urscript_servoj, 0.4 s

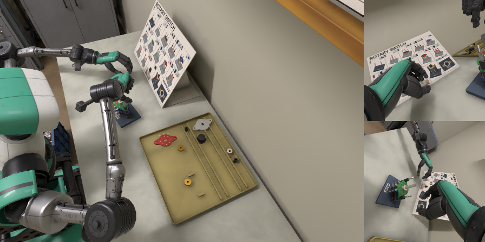R joints 137 42 -75 110 104 -64 -14, 519 9 166, 40 7 -91, 10 99 12, 13, tips 15 27 125, 15 67 125, 7 43 74, -10 40 66, -21 39 60. L joints 112 97 -78 134 75 -20 35, 569 224 78, 50 -43 -75, -75 22 -63, 20, tips 15 -30 124, 21 -64 125, 4 -65 125, -12 -65 122, -27 -67 109. Torso joints 50. Base. Camera 432 -577 806, 27 51 -82, 89 -45 2
servoj([2.3989, 0.7327, -1.3065, 1.9250, 1.8194, -1.1186, -0.2502]) # right
rq_move(219) # right
set_thumb([0.015, 0.027, 0.125]) # right
set_index([0.015, 0.067, 0.125]) # right
set_middle([0.007, 0.043, 0.074]) # right
set_ring([-0.010, 0.040, 0.066]) # right
set_little([-0.021, 0.039, 0.060]) # right
servoj([1.9566, 1.7004, -1.3646, 2.3327, 1.3080, -0.3534, 0.6025]) # left
rq_move(203) # left
set_thumb([0.015, -0.030, 0.124]) # left
set_index([0.021, -0.064, 0.125]) # left
set_middle([0.004, -0.065, 0.125]) # left
set_ring([-0.012, -0.065, 0.122]) # left
set_little([-0.027, -0.067, 0.109]) # left
set_torso([0.050])
set_base([0.000, 0.000, 0.0000])

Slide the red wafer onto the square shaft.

servoj([2.4350, 0.7887, -1.3702, 1.9211, 1.7716, -1.1533, -0.0391]) # right
set_thumb([0.016, 0.027, 0.125]) # right
servoj([1.9553, 1.6987, -1.3660, 2.3313, 1.3054, -0.3526, 0.6036]) # left
rq_move(202) # left
set_thumb([0.015, -0.029, 0.124]) # left
set_middle([0.004, -0.064, 0.125]) # left
